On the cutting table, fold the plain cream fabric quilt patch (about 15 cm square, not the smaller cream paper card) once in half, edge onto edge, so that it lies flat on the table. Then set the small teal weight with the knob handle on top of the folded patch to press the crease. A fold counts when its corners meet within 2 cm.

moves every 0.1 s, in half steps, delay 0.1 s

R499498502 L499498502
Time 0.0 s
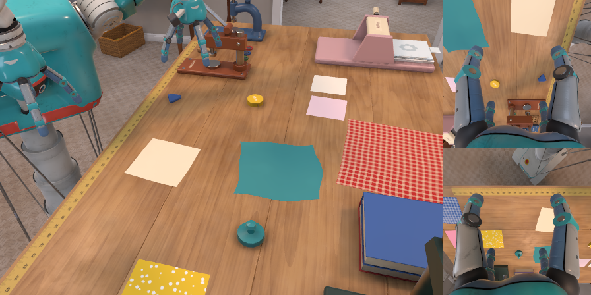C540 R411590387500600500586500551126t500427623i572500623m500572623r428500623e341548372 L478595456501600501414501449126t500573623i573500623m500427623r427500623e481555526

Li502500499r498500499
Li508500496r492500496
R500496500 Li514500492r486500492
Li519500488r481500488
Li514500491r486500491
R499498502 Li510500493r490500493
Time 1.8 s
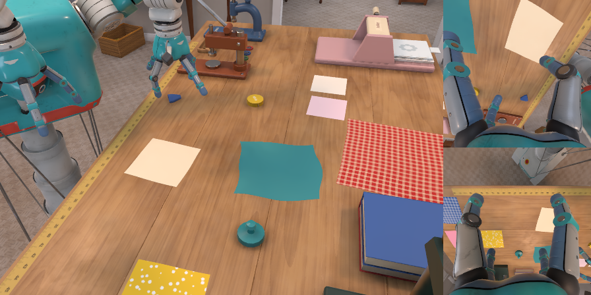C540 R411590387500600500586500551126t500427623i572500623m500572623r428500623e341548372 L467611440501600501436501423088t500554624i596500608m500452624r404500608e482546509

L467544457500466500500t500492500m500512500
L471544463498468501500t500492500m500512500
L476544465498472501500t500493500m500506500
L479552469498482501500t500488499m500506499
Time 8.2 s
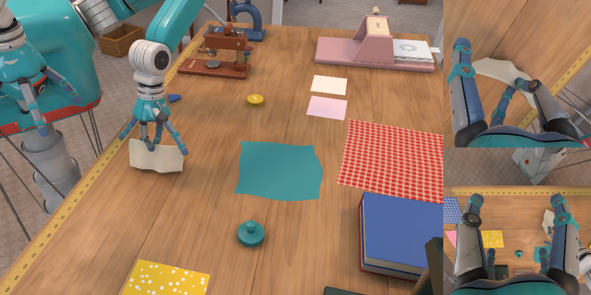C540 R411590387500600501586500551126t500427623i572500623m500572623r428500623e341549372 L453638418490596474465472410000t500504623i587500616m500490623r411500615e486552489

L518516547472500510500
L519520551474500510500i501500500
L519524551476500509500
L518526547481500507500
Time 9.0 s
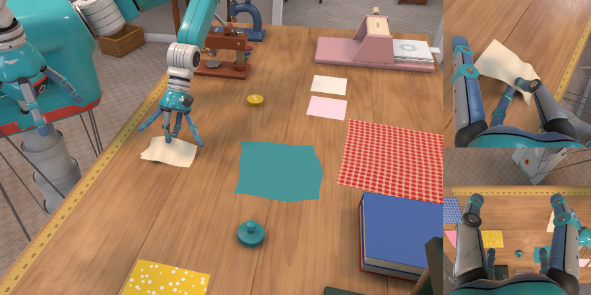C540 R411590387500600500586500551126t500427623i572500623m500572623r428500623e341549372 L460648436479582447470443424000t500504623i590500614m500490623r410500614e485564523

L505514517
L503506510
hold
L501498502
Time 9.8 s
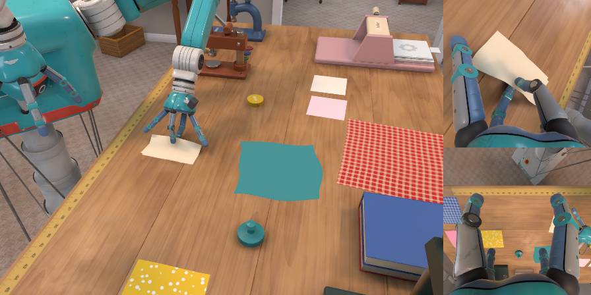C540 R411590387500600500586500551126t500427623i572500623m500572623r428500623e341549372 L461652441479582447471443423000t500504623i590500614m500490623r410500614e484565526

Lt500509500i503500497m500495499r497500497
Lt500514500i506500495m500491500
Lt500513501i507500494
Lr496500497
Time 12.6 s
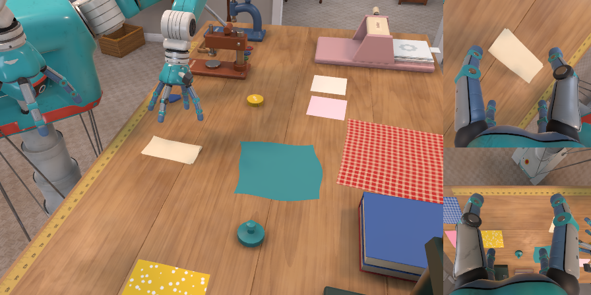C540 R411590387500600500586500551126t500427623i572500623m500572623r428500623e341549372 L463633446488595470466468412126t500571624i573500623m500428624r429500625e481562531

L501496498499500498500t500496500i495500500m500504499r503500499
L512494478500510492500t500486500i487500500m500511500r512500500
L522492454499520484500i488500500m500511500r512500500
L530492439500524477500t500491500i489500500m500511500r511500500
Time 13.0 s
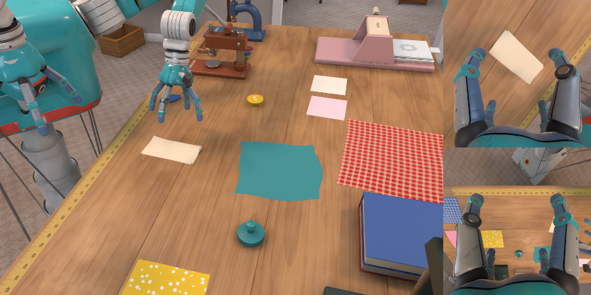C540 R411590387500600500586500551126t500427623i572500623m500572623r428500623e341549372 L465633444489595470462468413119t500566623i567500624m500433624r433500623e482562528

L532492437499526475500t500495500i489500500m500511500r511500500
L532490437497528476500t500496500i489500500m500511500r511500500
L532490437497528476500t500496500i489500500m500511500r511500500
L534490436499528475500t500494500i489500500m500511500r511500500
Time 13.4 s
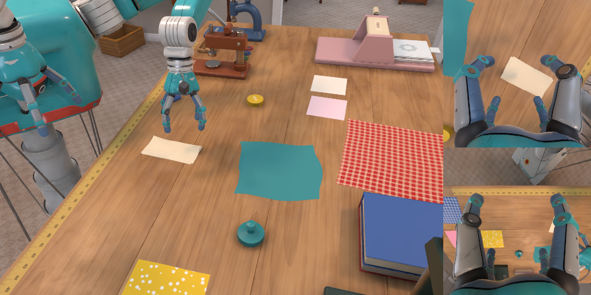C540 R411590387500600500586500551126t500427623i572500623m500572623r428500623e341549372 L472631431500596471441476423095t500555623i552500623m500447624r448500623e487558514

L534490436499526475500t500493500i488500500m500511500r512500500
L534492436499526475500t500491500i488500500m500511500r512500500
L534492436499528473500t500491500i488500500m500512500r512500500
L532490437497528476500t500492500i487500500m500512500r512500500
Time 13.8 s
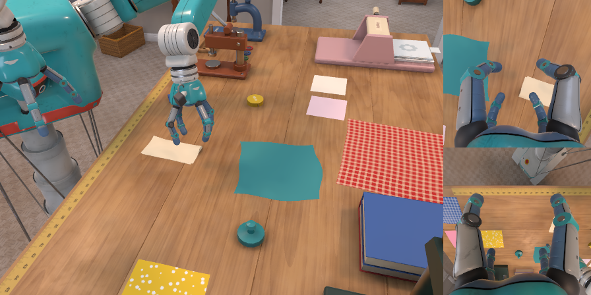C540 R411590387500600500586500551126t500427623i572500623m500572623r428500623e341549372 L480630417511595470424488436074t500547623i539500623m500460624r461500623e488557500

L532490437497528476500t500488500i494500500m500508500r506500500e497494447
L534490436499528475500t500488500i494500500m500506500r506500500
L534490436499526475500t500487500m500504500
L531492439497526476500t500496499i491500498m500509498r509500498
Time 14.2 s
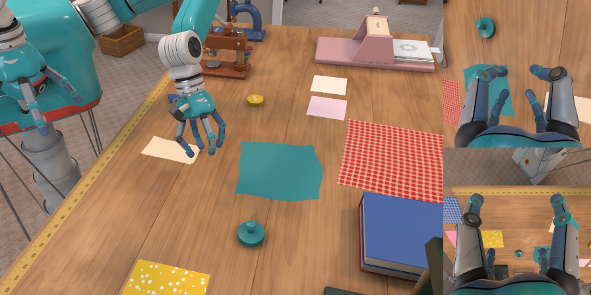C540 R411590387500600500586500551126t500427623i572500623m500572623r428500623e341548372 L487629402521592466411503454049t500534624i529500624m500471624r471500623e488556488

L530492444497528476500t500497500i498500500m500502500r502500500
L526494451499528475500t500498500
L525498455499528473500m500498500
L527500455497526476500
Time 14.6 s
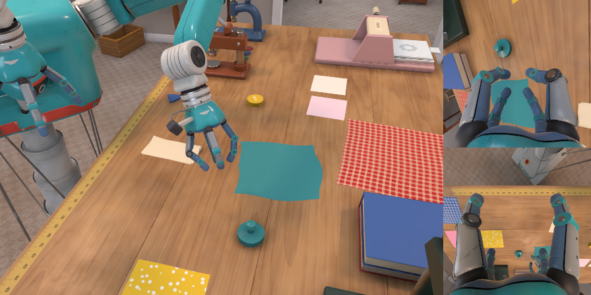C540 R411590387500600500586500551126t500427623i572500623m500572623r428500623e341548372 L494628390529587460406520473038t500527623i524500623m500476623r476500623e487557479

L530506452498524478500i501500500r499500500e491508463
L532522445498524480500
L534534443498524480500
L530540454499520482500
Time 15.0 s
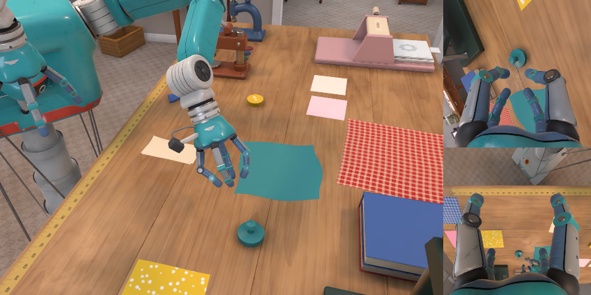C540 R411590387500600500586500551126t500427623i572500623m500572623r428500623e341549372 L501630379535581453407535491038t500526623i525500623m500475623r475500623e485560471

L522536469498516484500
L511518487497510490500
L501504498
hold
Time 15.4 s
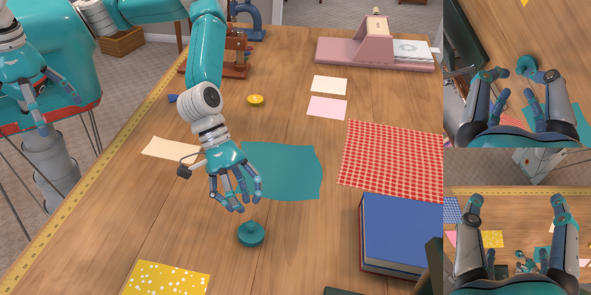C540 R411590387500600500586500551126t500427623i572500623m500572623r428500623e341549372 L506638371538577448411545502038t500526623i526500623m500475623r474500623e485566464

hold
L501514498
L506530492
L509536487
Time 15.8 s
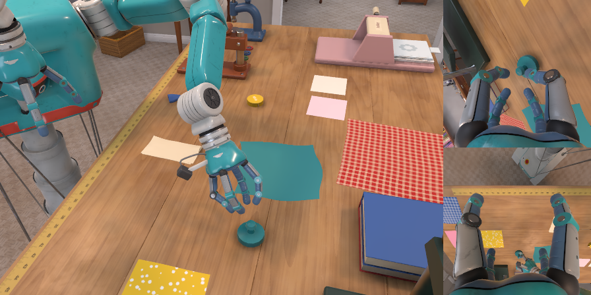C540 R411590387500600500586500551126t500427623i572500623m500572623r428500623e341549372 L506639371538577448411545502038t500526623i526500623m500475623r474500623e485567464

L510534483
L510528485
L509520489
L505508495
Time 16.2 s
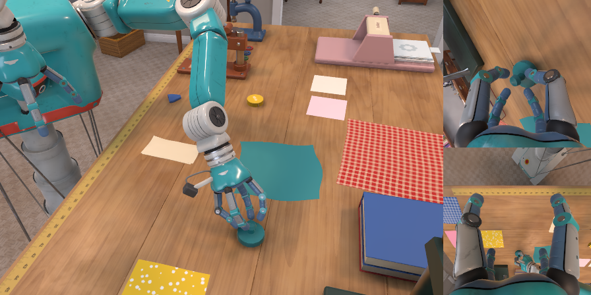C540 R411590387500600500586500551126t500427623i572500623m500572623r428500623e341549372 L508647367538577448411545502038t500526623i526500623m500475623r474500623e484573459

hold
hold
Lt500496500i495500500m500504500r504500500
Lt500488500i487500500m500511500r512500500
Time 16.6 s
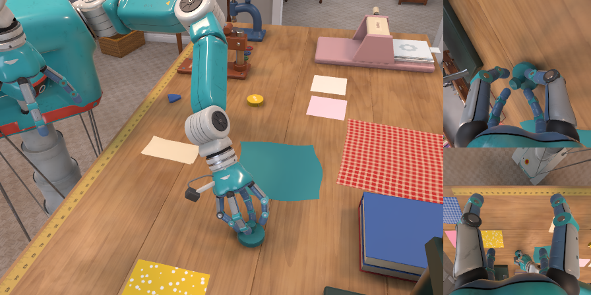C540 R411590387500600500586500551126t500427623i572500623m500572623r428500623e341549372 L509648366538577448411545502037t500525623i525500623m500475623r475500623e483574458

Lt500488500i487500500m500511500r512500500
L500498500t500495500i497500499m500505500r504500500
Lt500495497i489500494m500510495r509500495
Lt500490493i481500488m500518489r516500489
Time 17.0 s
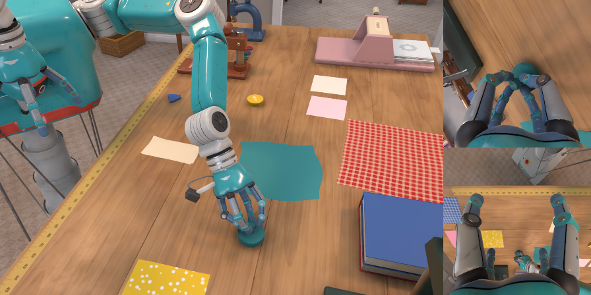C540 R411590387500600500586500551126t500427623i572500623m500572623r428500623e341549372 L509649366538577448411545502019t500515623i517500624m500482624r485500623e483574458

Lt500487491i476500485m500522486r520500487
Lt500494496i484500491m500514492r511500493
Lt500493496i482500490m500516491r513500493
Lt500492495i480500488m500519489r516500491
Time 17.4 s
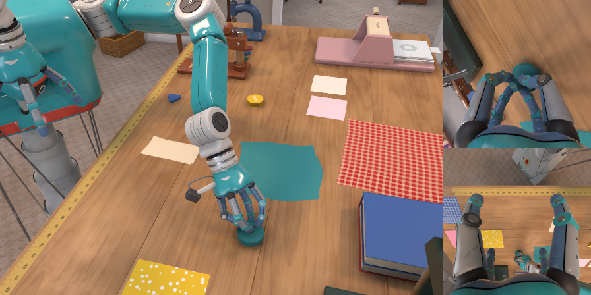C540 R411590387500600500586500551126t500427623i572500623m500572623r428500623e341549372 L509649366538577448411545502015t500512621i516500622m500484622r487500621e483574458

L499494502t500490494i478500486m500521487r518500489
L499484502
L497470503i478500487m500521488
L497456503
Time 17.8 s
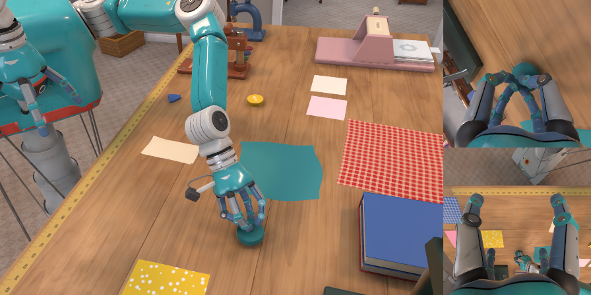C540 R412590387500600501586500551126t500427623i572500623m500572623r428500623e341549372 L509648366538577448411545502014t500512621i515500622m500484622r487500621e483574458

L495446505
L495450505e498468507
L497458505e498474507
L497476505
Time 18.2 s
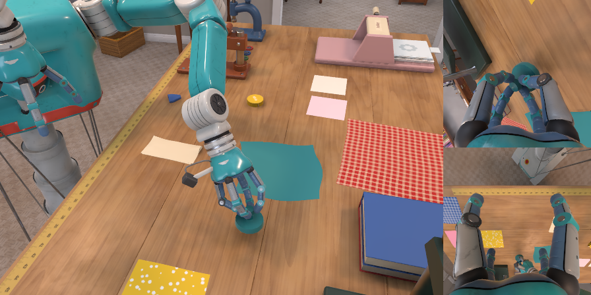C540 R411590387500600500586500551126t500427623i572500623m500572623r428500623e341548372 L508638367538577448411545502014t500512621i515500622m500484622r487500621e483568461

hold
L499494502
hold
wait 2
L487494520500506500500
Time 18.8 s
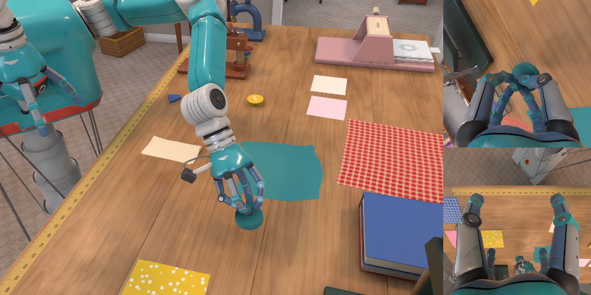C540 R411590387500600500586500551126t500427623i572500623m500572623r428500623e341549372 L508637367538577448411545502014t500512621i515500622m500484622r487500621e483567461

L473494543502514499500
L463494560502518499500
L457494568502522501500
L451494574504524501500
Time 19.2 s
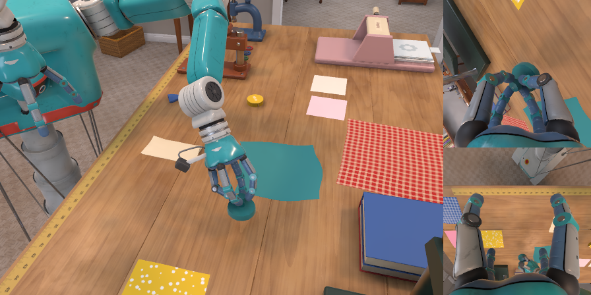C540 R411590387500600501586500551126t500427623i572500623m500572623r428500623e341549372 L503637375534577446411545510014t500512621i515500622m500484622r487500621e486564469

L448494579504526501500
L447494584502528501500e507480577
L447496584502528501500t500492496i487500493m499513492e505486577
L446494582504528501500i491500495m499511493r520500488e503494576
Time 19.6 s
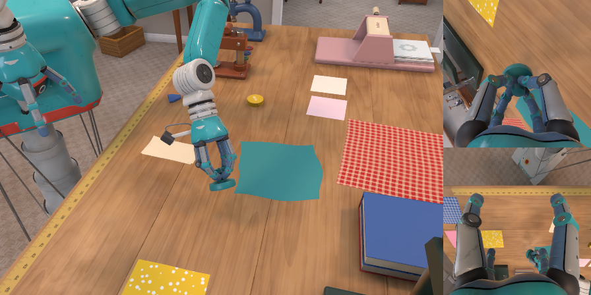C540 R412590387500600501586500551126t500427623i572500623m500572623r428500623e341549372 L493636391522579442415544528006t500510620i507500619m500491619r487500621e489561486

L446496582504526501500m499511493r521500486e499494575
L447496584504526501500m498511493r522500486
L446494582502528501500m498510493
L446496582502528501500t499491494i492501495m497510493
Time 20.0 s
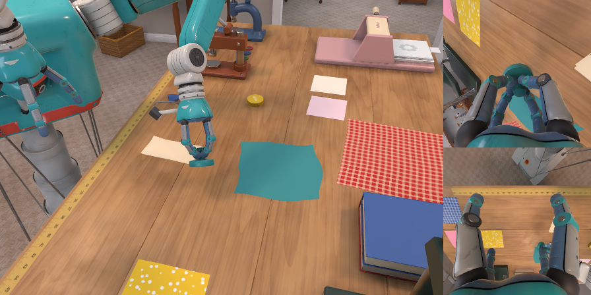C540 R411590387500600501586500551126t500427623i572500623m500572623r428500623e341548372 L481636408510580441422543545007t500511620i507500619m500491619r487500621e489559502

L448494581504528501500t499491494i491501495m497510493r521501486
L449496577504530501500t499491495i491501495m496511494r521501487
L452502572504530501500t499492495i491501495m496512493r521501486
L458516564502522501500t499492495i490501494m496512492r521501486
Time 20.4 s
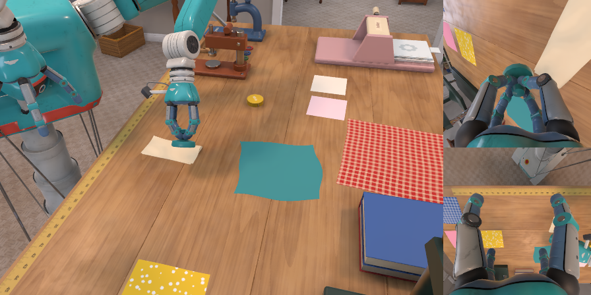C540 R411590387500600501586500551126t500427623i572500623m500572623r428500623e341548372 L469636425497582443433541562007t500510620i508500619m500490620r488500621e486561520

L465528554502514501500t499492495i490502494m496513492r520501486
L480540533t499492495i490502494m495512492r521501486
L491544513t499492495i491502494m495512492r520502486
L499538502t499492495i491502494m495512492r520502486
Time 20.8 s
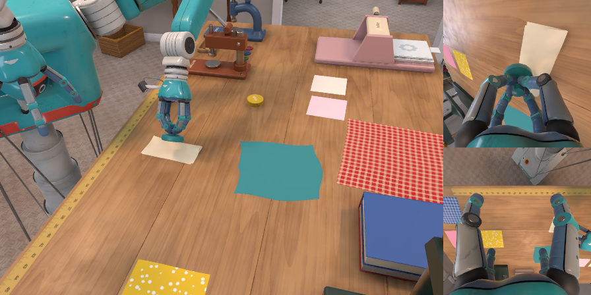C540 R411590387500600500586500551126t500427623i572500623m500572623r428500623e341548372 L462642436490583445440540570007t500510620i508500620m500490620r488500620e483563528

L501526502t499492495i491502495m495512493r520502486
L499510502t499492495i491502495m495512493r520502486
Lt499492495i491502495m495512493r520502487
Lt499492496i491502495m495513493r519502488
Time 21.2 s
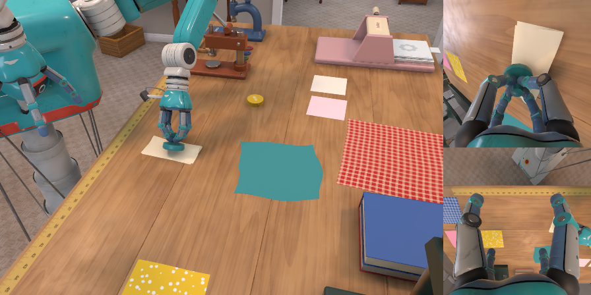C540 R411590387500600500586500551126t500427623i572500623m500572623r428500623e341548372 L462648436490583445440540570007t500510619i509500620m500489620r488500620e485564524

Lt499492495i491502495m494513492r519502487
L499502502t499494497i493502497m498510495r515502491
Lt500498499i498501499m498503498r505501497
Lt500501500i501500500m500499500r499500500
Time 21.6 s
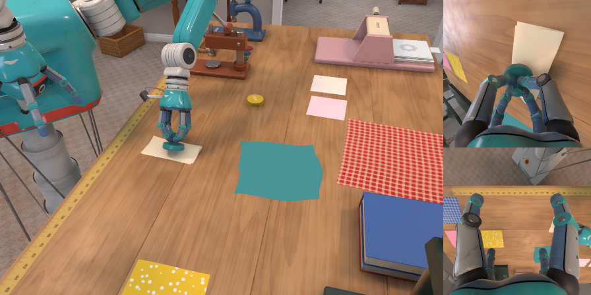C540 R411590387500600500586500551126t500427623i572500623m500572623r428500623e341548372 L462648436490583445441540570007t500510619i509500620m500489620r488500620e485564524

Lt500502500i502500500m500498500r498500500
Lt500504500i503500499m500498499r497500500
Lt500505500i503500499m500498499r496500500
Lt500513502i513500501m500490500r488500502
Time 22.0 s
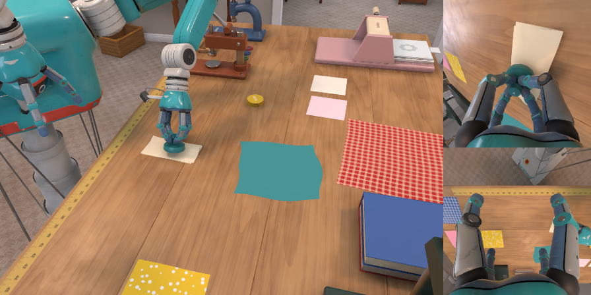C540 R411590387500600500586500551126t500427623i572500623m500572623r428500623e341548372 L462648437490583445440539570013t500512619i512500621m500485621r487500619e485564524

Lt500515503i515500502m500488501r485500503
Lt500511503i514500502m500488502r488500503
Lt500504502i506500502m500495502r495500502
L501496502t500503501i500500501m500500501
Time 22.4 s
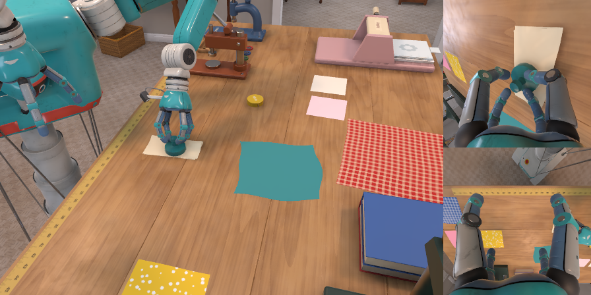C540 R411590387500600500586500551126t500427623i572500623m500572623r428500623e341548372 L462648437490583445440539570038t500525622i526500622m500474622r475500621e485564524

L503486510t500495499i488500497m500511497r508500498
L503474518t500488496i479500492m500520492r517500493
L504466520t500487495i481500492m500519492r519500492
L503466518503500497500t500506502i509500503m500491503r492500503
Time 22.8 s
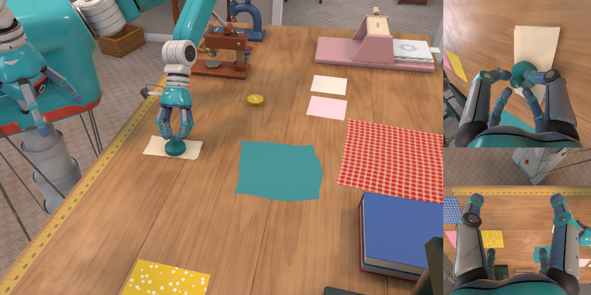C540 R411590387500600501586500551126t500427623i572500623m500572623r428500623e341548372 L462646438490583445440539570026t500521621i518500620m500482620r481500620e483564528

L504466513e485510535
L504468513504500499500e484530540
L502452514510500499500e487536533
L501426518522502498500e493518512
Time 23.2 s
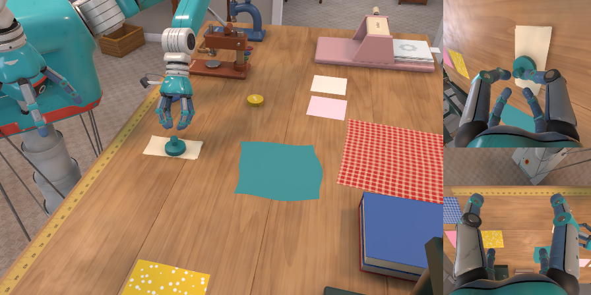C540 R411590387500600501586500551126t500427623i572500623m500572623r428500623e341549372 L463640441492584447441539570037t500526623i524500623m500476622r476500622e480566535

L501412518530502498500e502486491
L504412515532502495500
L504424513527502494500
L503436512522500496500
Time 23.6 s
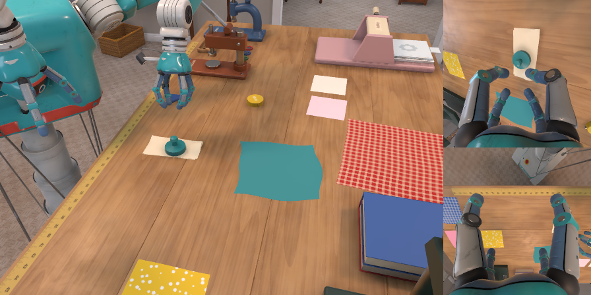C540 R411590387500600500586500551126t500427623i572500623m500572623r428500623e341548372 L464624445493593464442526577040t500527623i526500623m500473623r474500623e479565535

L500460508514500498500
L499482504506500498500
hold
hold
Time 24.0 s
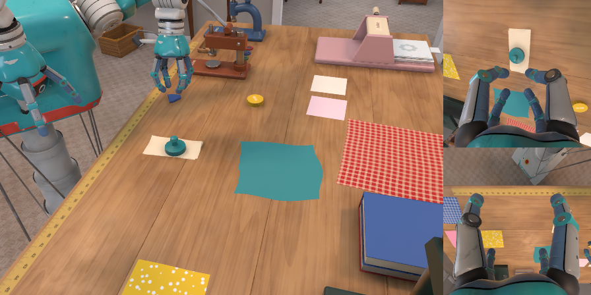C540 R411590387500600500586500551126t500427623i572500623m500572623r428500623e341548372 L465615447495597475442518580040t500527623i526500623m500473623r474500623e480561532

hold
L500498500
hold
hold
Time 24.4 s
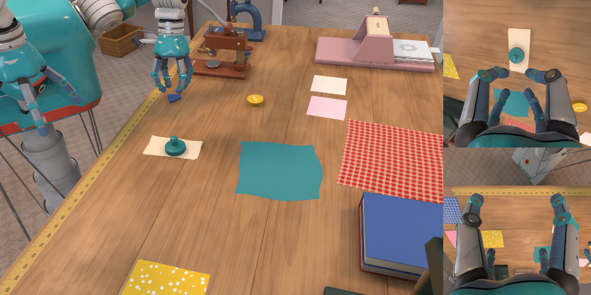C540 R411590387500600500586500551126t500427623i572500623m500572623r428500623e341548372 L465615447495597474442518580040t500527623i526500623m500473623r474500623e480561532

hold
hold
hold
hold
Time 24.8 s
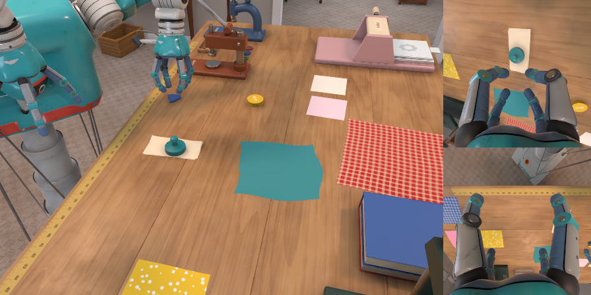C540 R411590387500600500586500551126t500427623i572500623m500572623r428500623e341548372 L465615447495597474442518580040t500527623i526500623m500473623r474500623e480561532

done
